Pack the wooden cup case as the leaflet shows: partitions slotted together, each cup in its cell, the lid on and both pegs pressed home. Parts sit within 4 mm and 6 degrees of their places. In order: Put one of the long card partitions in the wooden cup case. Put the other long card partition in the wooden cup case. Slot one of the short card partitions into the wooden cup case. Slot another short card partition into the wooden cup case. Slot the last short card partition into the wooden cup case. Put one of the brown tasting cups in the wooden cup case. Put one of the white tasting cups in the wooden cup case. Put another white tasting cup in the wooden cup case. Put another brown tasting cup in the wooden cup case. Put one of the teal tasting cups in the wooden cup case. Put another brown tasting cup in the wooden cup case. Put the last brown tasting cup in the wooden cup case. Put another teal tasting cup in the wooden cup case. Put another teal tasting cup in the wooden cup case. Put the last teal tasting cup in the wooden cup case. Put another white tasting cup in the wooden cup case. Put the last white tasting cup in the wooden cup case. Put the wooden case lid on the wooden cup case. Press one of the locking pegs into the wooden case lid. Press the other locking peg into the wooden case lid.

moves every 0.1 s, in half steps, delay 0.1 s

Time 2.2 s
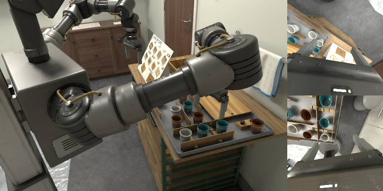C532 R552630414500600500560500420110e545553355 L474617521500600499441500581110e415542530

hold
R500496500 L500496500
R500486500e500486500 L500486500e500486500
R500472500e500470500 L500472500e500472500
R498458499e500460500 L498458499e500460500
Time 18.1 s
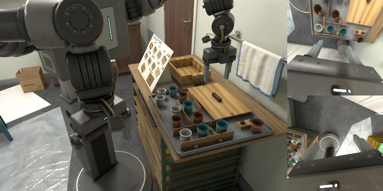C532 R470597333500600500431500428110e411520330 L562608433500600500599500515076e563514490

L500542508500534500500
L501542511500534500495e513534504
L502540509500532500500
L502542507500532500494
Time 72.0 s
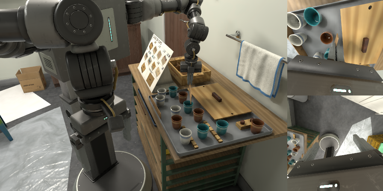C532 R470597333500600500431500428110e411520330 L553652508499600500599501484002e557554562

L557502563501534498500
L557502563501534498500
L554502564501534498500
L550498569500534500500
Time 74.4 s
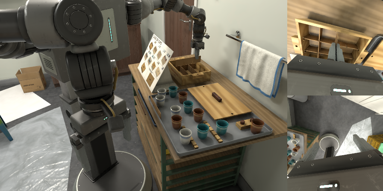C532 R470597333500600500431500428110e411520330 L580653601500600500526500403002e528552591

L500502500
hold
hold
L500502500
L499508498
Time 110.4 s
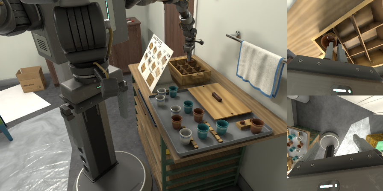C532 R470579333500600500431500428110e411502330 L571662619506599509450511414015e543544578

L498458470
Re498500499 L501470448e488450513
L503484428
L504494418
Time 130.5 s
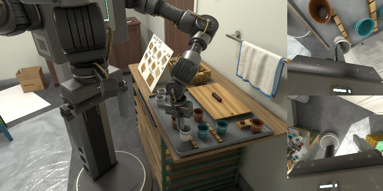C532 R470579333500600500431500428110e411502330 L528662426509600496586490450005e556567472

L500440500e515452492
L501436502e518436489
L510442524
L521454548
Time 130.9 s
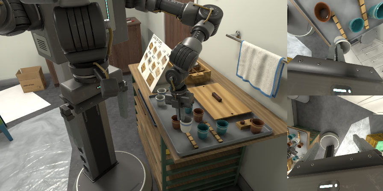C532 R470579333500600500431500428110e411502330 L528649427509599495586490450005e559557471

L530472569
L534490583
L534500589
L532502589
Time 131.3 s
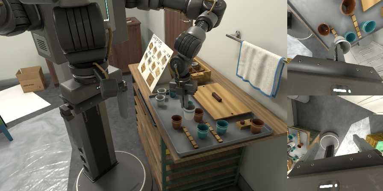C532 R470579333500600500431500427110e411502330 L536644445509600496586490450005e567552489

L535502587500500500500
L536502588
L536500588
L538500590
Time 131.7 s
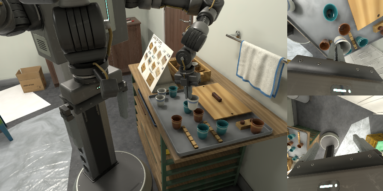C532 R470579333500600500431500428110e411502330 L542645462509600496586490450005e570551506

L538500590
L538500590
L537500592e479476613
L536500590e473474607
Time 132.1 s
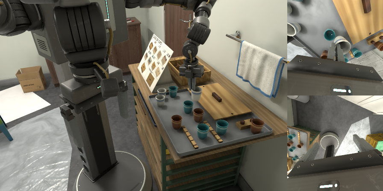C532 R470579333500600500431500427110e411502330 L551645481509600496586490450005e568549531

L537498586e466476600
L537498586e463476596
L539500587e459476588
L539500587
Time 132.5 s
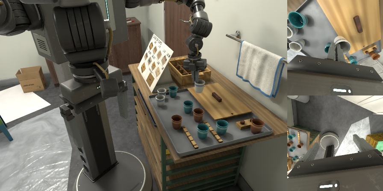C532 R470579333500600500431500428110e411502330 L559645500509600495586490450005e561543553

L538500589
L534500589
L532498591
L527498591
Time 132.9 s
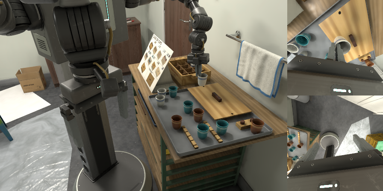C532 R470579333500600500431500428110e411502330 L567645520509600495586490450005e552538569

L525498591
L521498590
L519498589e459484540
L516498592e458484537
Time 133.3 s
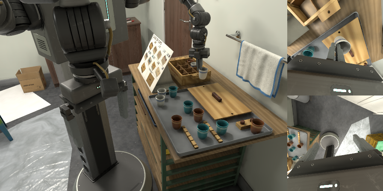C532 R470579333500600500431500428110e411502330 L572645539509600495586490450005e543533580

L512496593e463484535
L511496591e467486526
L509498588
L511500583
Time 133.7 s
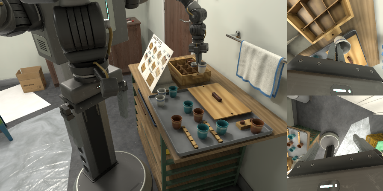C532 R470579333500600500431500427110e411502330 L575644560509600495586490450005e534530587

L510500578
L507500575
L506500573
L504500570
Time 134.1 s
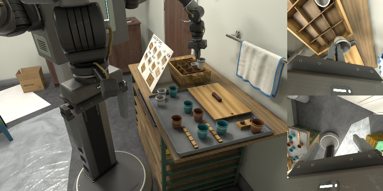C532 R470579333500600500431500428110e411502330 L577644576509600495586490450005e531528589

L505500566
L505502562
L504506556e499510502
L505514547
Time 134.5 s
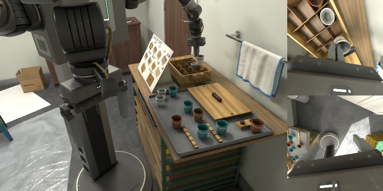C532 R470579333500600500431500428110e411502330 L578645590509600495586490450005e530528590

L504528528
L500540513
L501542502e535518475
L500540500e538518472
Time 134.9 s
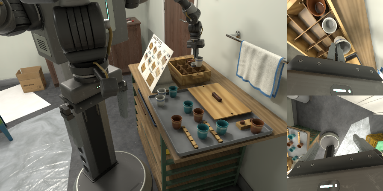C532 R470579333500600500431500428110e411502330 L579652596509600495586490450005e534531587

L498536499e533520472
L498532499
L500528500
L500528500
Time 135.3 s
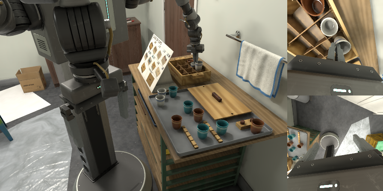C532 R470579333500600500431500428110e411502330 L579660596509600495586490450005e541536581

L500522500
L498516499
L498512499
L499510498
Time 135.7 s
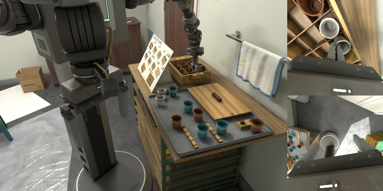C532 R470579333500600500431500428110e411502330 L578664596509600496586490450005e545540577

L498506499
hold
hold
hold
L500502500
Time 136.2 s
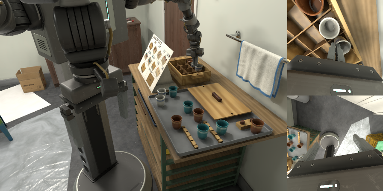C532 R470579333500600500431500428110e411502330 L578666596509600496586490450005e546542576

L498504501
L498506501
L499506502
L499506502
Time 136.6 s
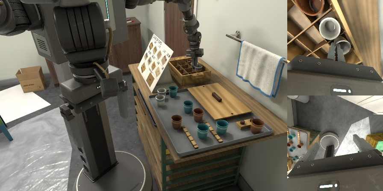C532 R470579333500600500431500428110e411502330 L578667596509600496586490450005e546543575

L500504500
hold
L500500500
hold
hold
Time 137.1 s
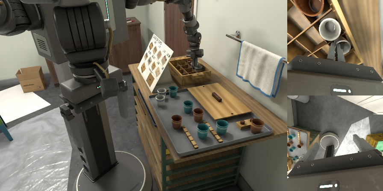C532 R470579333500600500431500428110e411502330 L578668596509600496586490450005e547544574

L500500500500500500514
L500500500500500500510
hold
hold
hold
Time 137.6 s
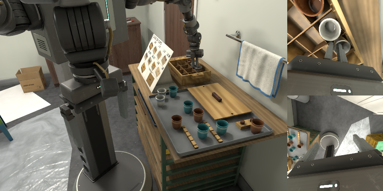C532 R470579333500600500431500428110e411502330 L578668596509600496586490450015e547544574

hold
L500490500
L501480498
L498470499
L496464499
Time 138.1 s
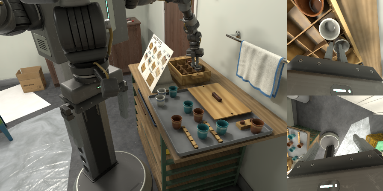C532 R470579333500600500431500428110e411502330 L578666596509600496586490450015e546542576

Re500502500 L499456496e475460528
L501452488e476458524
L504458472e480462519
Re499498502 L508470444e486474512
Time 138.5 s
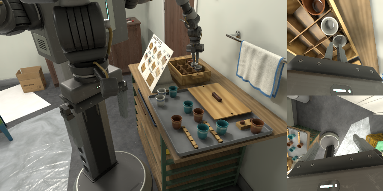C532 R470579333500600500431500427110e411502330 L578657595509600496586490450015e540533582

L509484428
L510494417
L513498408
L511498407499500502505
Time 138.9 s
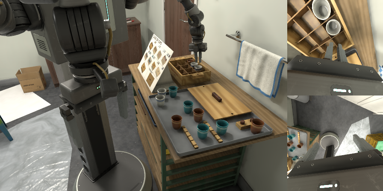C532 R470579333500600500431500428110e411501330 L580652581509600496586490450015e539530583

L513498408
L512500410500500500500
L509502407500500500497
L509502407
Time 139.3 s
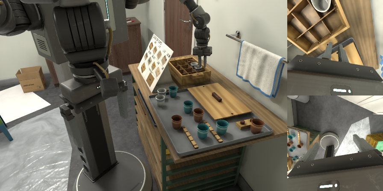C532 R470579333500600500431500428110e411501330 L583652561509600496586490450020e543533580

L511502407
L513502408
L515500406
L515500408
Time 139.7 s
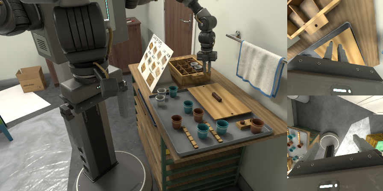C532 R470579333500600500431500428110e411501330 L586653538508600496586491450017e550540571

L517500407500500500504
L521500408e535522444
L522498406e537520438
L522498404
